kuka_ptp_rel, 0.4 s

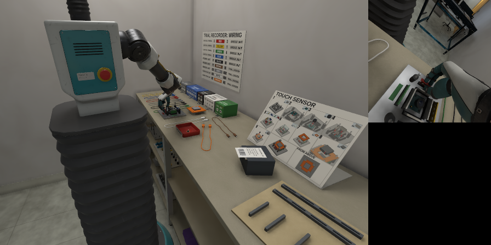R joints 30 40 57 68 -101 -101, 416 -468 46, -1 -3 -100, 8 100 -3, 5, tips 15 37 124, 24 57 125, 6 57 126, -10 43 56, -22 42 51. Torso joints 458. Base. Camera -815 46 534, 80 -44 -41, -48 -88 -1

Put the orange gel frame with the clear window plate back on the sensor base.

PTP_REL {A1 -0.99, A2 1.55, A3 3.90, A4 2.27, A5 -1.38, A6 2.90}
GRIP(6.1)
SET_thumb({thumb_x 0.0, thumb_y -1.3, thumb_z -0.1})
